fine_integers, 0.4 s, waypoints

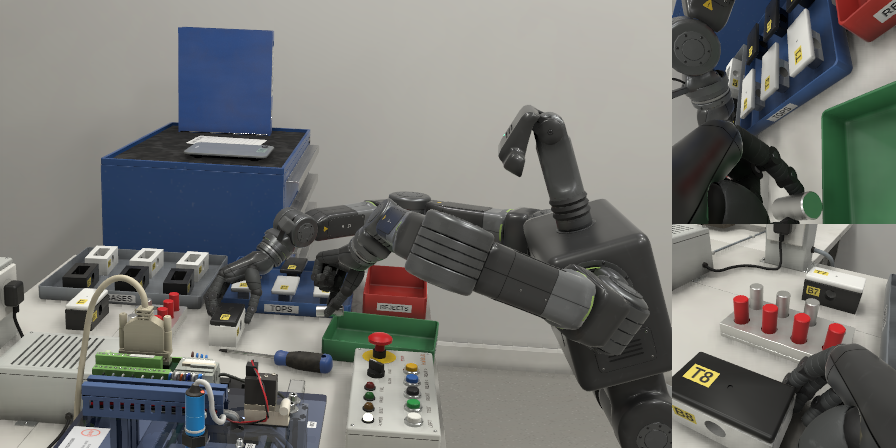R 740 -57 24, 1 53 -85, 99 10 7, 44, tips 16 18 124, 21 78 126, 4 76 125, -12 70 122, -28 85 110. L 551 13 80, 36 13 -92, -44 90 -5, 4, tips 9 -31 123, 24 -55 125, 6 -45 63, -10 -43 56, -22 -42 51. Camera 464 1445 614, 5 -97 -25, -100 -7 4
74002,-5736,2398,-17999,-20359,-5900,4366,1551,1847,12428,2080,7795,12556,437,7631,12458,-1227,6985,12163,-2766,8454,10969,55057,1291,7971,-6345,26732,598,387,917,-3114,12325,2404,-5490,12546,623,-4511,6272,-1041,-4280,5570,-2211,-4202,5062

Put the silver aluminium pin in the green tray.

73976,-5727,2447,-18004,-20366,-5911,2862,1817,5641,11131,2016,5266,11946,448,5957,11884,-1232,7000,12169,-2768,8459,10967,46176,478,6258,-5948,26500,-580,0,2111,-4905,11733,1924,-4034,11890,621,-4513,6263,-1063,-4308,5554,-2172,-4199,5054
